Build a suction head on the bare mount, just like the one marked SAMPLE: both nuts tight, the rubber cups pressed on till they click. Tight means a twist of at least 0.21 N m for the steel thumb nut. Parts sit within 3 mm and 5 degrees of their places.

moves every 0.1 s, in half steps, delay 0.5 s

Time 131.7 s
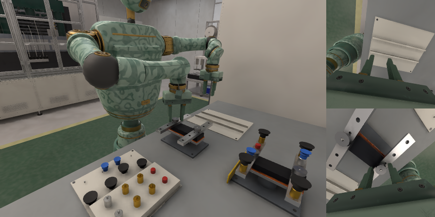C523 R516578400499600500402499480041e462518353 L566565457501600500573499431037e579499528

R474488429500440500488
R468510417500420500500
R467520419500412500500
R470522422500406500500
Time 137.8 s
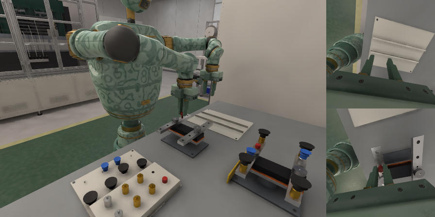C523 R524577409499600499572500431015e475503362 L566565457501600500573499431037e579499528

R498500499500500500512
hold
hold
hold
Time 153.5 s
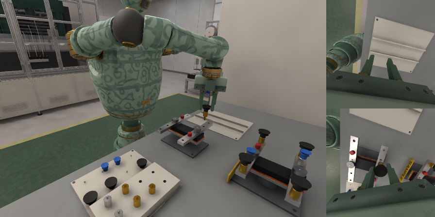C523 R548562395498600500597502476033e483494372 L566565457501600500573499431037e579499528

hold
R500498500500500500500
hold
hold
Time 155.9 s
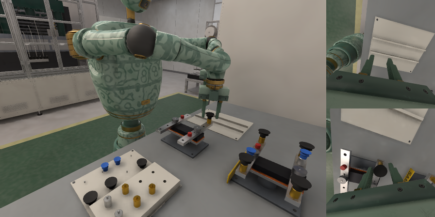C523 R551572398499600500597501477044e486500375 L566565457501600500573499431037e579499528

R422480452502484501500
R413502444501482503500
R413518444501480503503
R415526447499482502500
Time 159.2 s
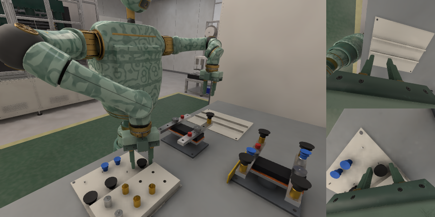C523 R484597354499600499596501528039e425505340 L566565457501600500573499431037e579499528

R498492499
R499460497500500500496
R503430491
R514436458
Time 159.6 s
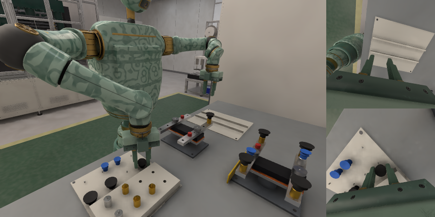C523 R484597354499600499596501528028e425505340 L566565457501600500573499431037e579499528

R527458423
R536476402
R537484401
R530494415
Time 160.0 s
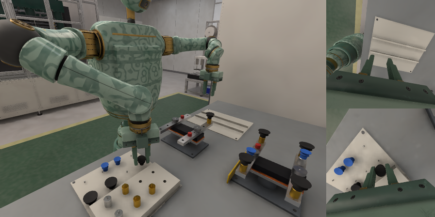C523 R485588352500600499596500528027e423501340 L566565457501600500573499431037e579499528

R522502436
R511504463
hold
hold
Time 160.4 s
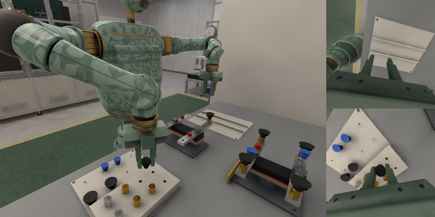C523 R492583334499600501596501528027e427498341 L566565457501600500573499431037e579499528

R499500502
hold
R499502502
R499504504
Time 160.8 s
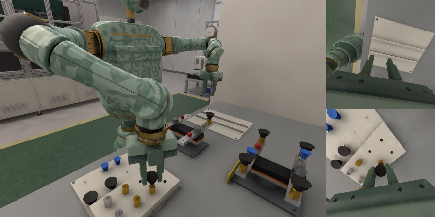C523 R495583325499600501596500528030e431500341 L566565457501600500573499431037e579499528

R499504504
R499504502
R500508500
R500512500
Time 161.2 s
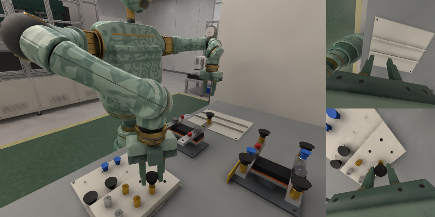C523 R495584326499600500596500528033e431500341 L566565457501600500573499431037e579499528

R500514500
R499516502
R499518502
R499524502
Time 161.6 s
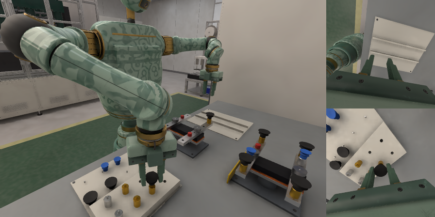C523 R495586326499600500596501528033e431501341 L566565457501600500573499431037e579499528

R499524502
hold
R497512501
R497494501
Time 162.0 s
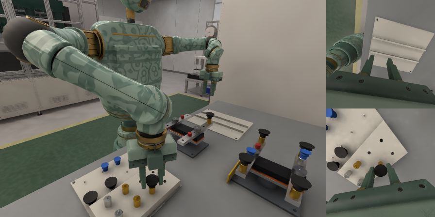C523 R495587326500600500596500528033e432502341 L566565457501600500573499431037e579499528

R497462501
R500428506
R510424531
R523438557
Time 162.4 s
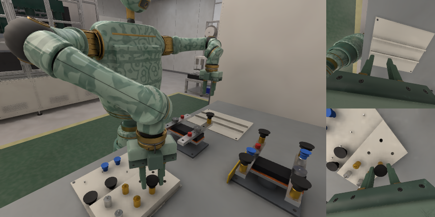C523 R495587326500600500596500528033e432502341 L566565457501600500573499431037e579499528

R533456577
R536466586
R537470593
R537472593
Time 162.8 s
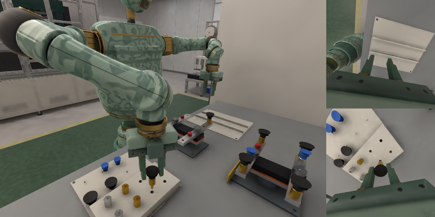C523 R496576328500600500596500528033e430496341 L566565457501600500573499431037e579499528

R537474593
R537476593
R537478593
R536480593
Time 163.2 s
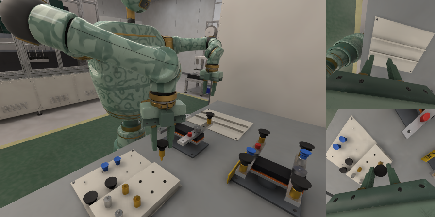C523 R504567349499600499596501528033e435491343 L566565457501600500573499431037e579499528

R536482593
R537484593
R537486593
R537488593
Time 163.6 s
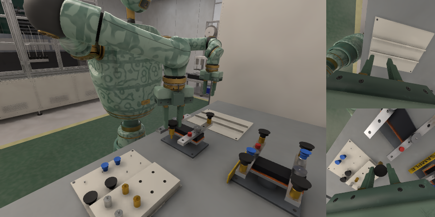C523 R511562366499600499596501528033e446487346 L566565457501600500573499431037e579499528

R537492595
R537498595
R537508593
R536518586
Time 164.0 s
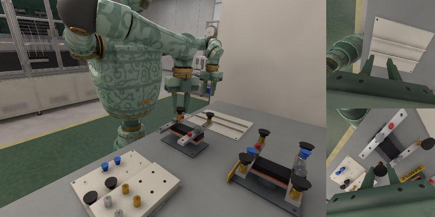C523 R519559386499600499596501528033e459486353 L566565457501600500573499431037e579499528

R526532566
R515540541503498499500
R507528517
hold
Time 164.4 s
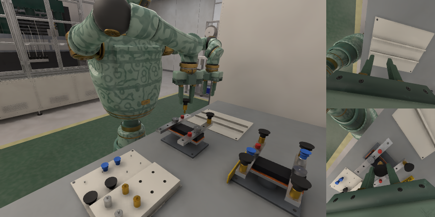C523 R528559409499600499596502528033e474486364 L566565457501600500573499431037e579499528

hold
hold
R500502500
R500506500
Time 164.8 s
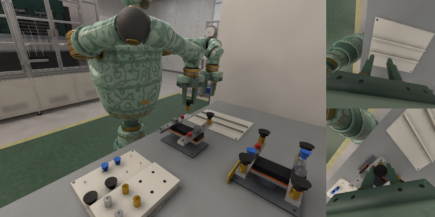C523 R531566417499600500596501528033e481491370 L566565457501600500573499431037e579499528

R499510502
R499512502
R498514499
R498514499
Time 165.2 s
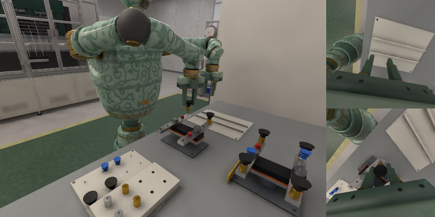C523 R532566417499600500596501528033e481492370 L566565457501600500573499431037e579499528

R499514502
R499512502
R497510501
R498508499
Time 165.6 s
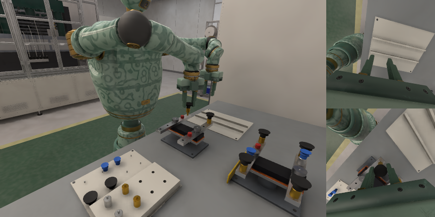C523 R532569417499600500596501528033e482493370 L566565457501600500573499431037e579499528

hold
hold
hold
R499500502500500500511
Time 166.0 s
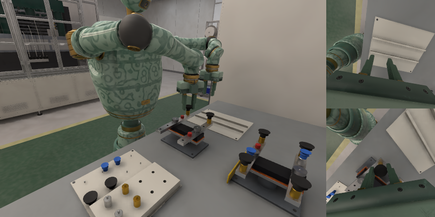C523 R532572417499600500596501529033e482495370 L566565457501600500573499431037e579499528

hold
hold
hold
R498480499
R495446496
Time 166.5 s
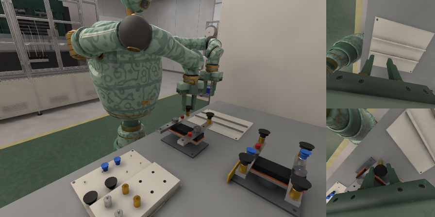C523 R531572417499600500596501529045e482495370 L566565457501600500573499431037e579499528

R479438482500502500500
R449464457
R428492439499504502500
R422512433499506502500
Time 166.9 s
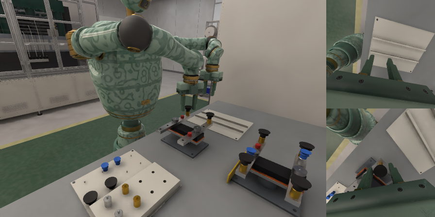C523 R531571417499600500596501529044e482494370 L566565457501600500573499431037e579499528

R424520433500506500491
R423524435500506500500
R423528435499506502500
R425530436499506502500
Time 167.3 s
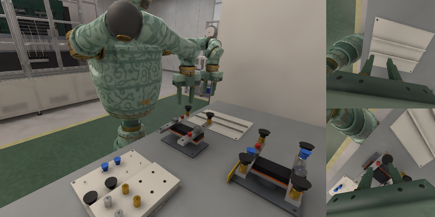C523 R522562409500600500596501527044e472488362 L566565457501600500573499431037e579499528

R425532436499506502500
R425534436499506502500
R427534436499506502500
R426534438499506502500
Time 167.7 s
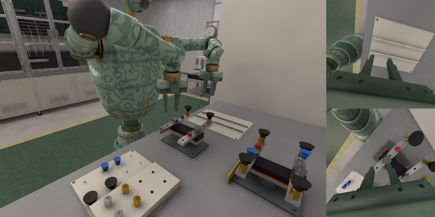C523 R504568393500600500598500522035e455489350 L566565457501600500573499431037e579499528

R426536438500506500500
R427538436498508499500
R428538439497508501500
R428538439499506502500e409532506
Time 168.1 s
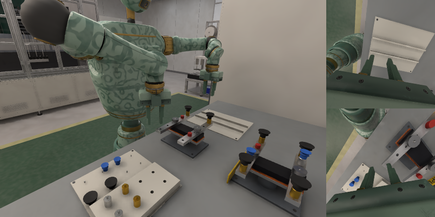C523 R490575381499600500598501518035e436493343 L566565457501600500573499431037e579499528

R435538444499504502500e409544511
R446536454
R466524471
R485510488
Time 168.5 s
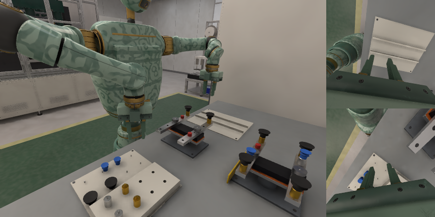C523 R473584366500600500599500512035e416497341 L566565457501600500573499431037e579499528

hold
hold
hold
hold
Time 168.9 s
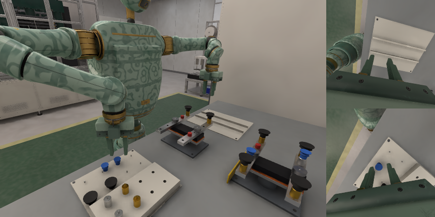C523 R463590357499600500599501511035e401504343 L566565457501600500573499431037e579499528

R502510501
R502522501
R500528500
R500530500
R499520502
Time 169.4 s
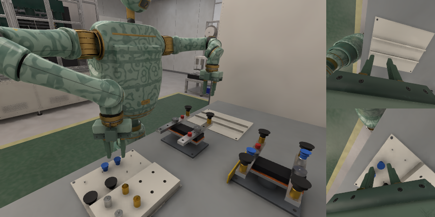C523 R463591357499600500599501511035e401504343 L566565457501600500573499431037e579499528

R499506502
hold
R500498500501502498479
R500500500
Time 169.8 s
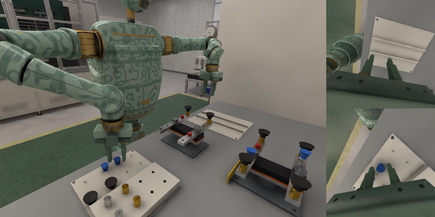C523 R463597357499600500599501511035e403506342 L566565457501600500573499431037e579499528

R500500500500500500500
R500500500
hold
hold
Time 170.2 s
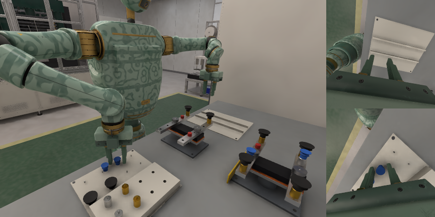C523 R463597357499600500599501511022e403506342 L566565457501600500573499431037e579499528

R500494500500500500496
R501462498
R501432490
R504438457
R509462419
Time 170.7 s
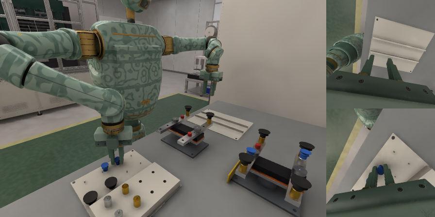C523 R463597357499600500599501511018e403507342 L566565457501600500573499431037e579499528

R512478398
R514484393
R513488395
R512490398
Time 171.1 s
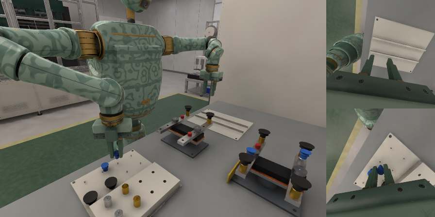C523 R463587353499600500599501511018e399502343 L566565457501600500573499431037e579499528

R509498412496500499500
R508506433
R504504463
hold
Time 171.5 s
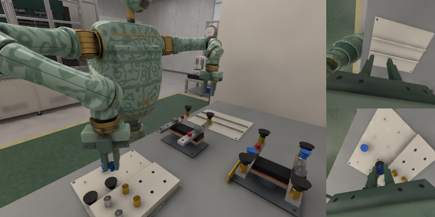C523 R467583328499600502599501511018e402501343 L566565457501600500573499431037e579499528

R500500500497500501504
R499500502500500500504
hold
R500500500500500500500
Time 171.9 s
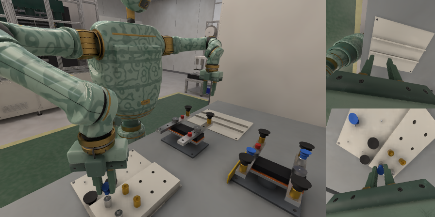C523 R469583316500600500599500511019e407501341 L566565457501600500573499431037e579499528

R500500500500500500490
hold
hold
R499500504
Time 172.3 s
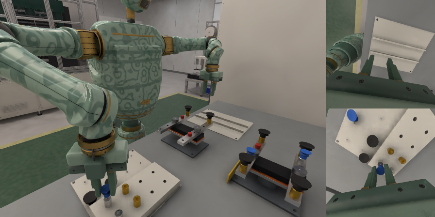C523 R469583316500600500599500511021e407501341 L566565457501600500573499431037e579499528

R498502506
R499504504
R497504501
R500508500
R500512500
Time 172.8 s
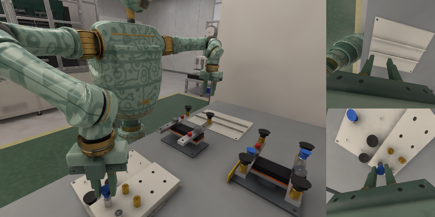C523 R469584316500600500599500511022e407501341 L566565457501600500573499431037e579499528

R500514500
R499516502
R499518502
R499524502
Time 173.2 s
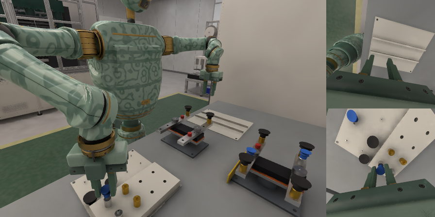C523 R468585317500600500599500511022e407502341 L566565457501600500573499431037e579499528

R499524502
R497522501
R497510501
R497494501
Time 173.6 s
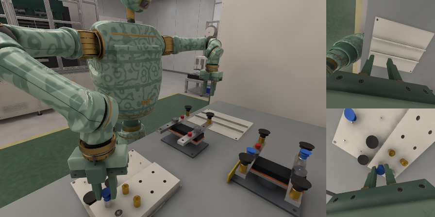C523 R468587317500600500599500510022e408503341 L566565457501600500573499431037e579499528

R497458501e493476502
R504422506
R526416528500502500500
R552432552499504502500
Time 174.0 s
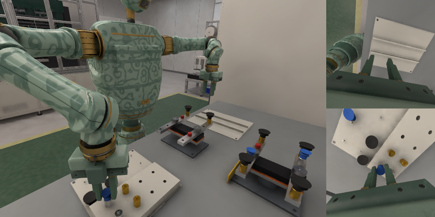C523 R469587317500600500599500510022e408503341 L566565457501600500573499431037e579499528

R567446563499508502500
R571458569502510501500
R574464574503510499500
R574470574501510498500
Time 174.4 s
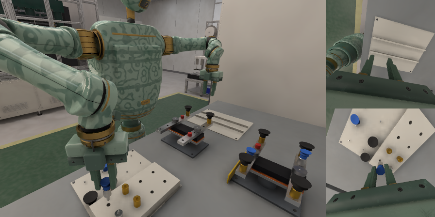C523 R471575319500600500600500510022e407497342 L566565457501600500573499431037e579499528

R576474573500510500500
R576476575500510500500
R576478575501510498500
R576482575503510499500e578486514
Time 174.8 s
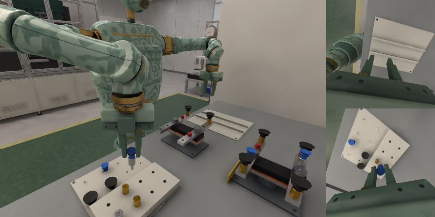C523 R486565334499600500600501503022e417492341 L566565457501600500573499431037e579499528

R576484575503510499500
R576486575500512500500
R576490575500512500500
R576492575501510498500
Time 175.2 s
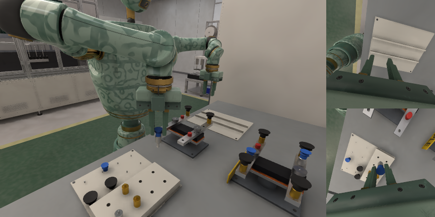C523 R502560350499600499600501495022e433489343 L566565457501600500573499431037e579499528

R576496575501510498500
R576504575501510498500
R576514573499510497500
R571522569499508497500
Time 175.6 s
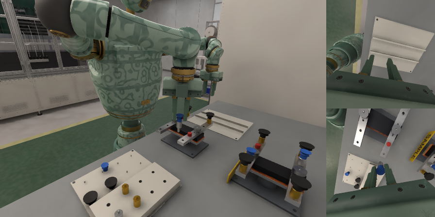C523 R519557366498600500599502487022e452487349 L566565457501600500573499431037e579499528

R554536553501506498500
R533544533
R514532513
hold
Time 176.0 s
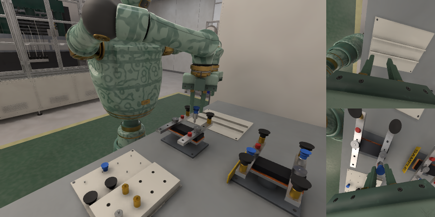C523 R535558382498600500598502479022e470489359 L566565457501600500573499431037e579499528

hold
hold
hold
R503502499
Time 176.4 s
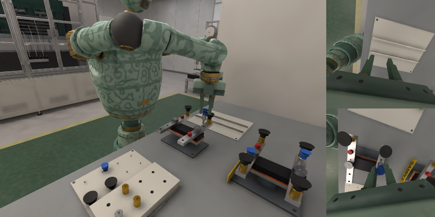C523 R544566391499600500597501476022e479495366 L566565457501600500573499431037e579499528

R503506499
R500510500
R499512502
R499514502
R497514501
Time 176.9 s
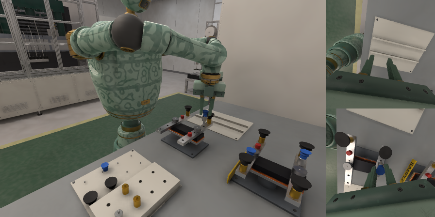C523 R544566391499600500597501476022e479496366 L566565457501600500573499431037e579499528

R500514500
R500514500
R500510500
R500506500
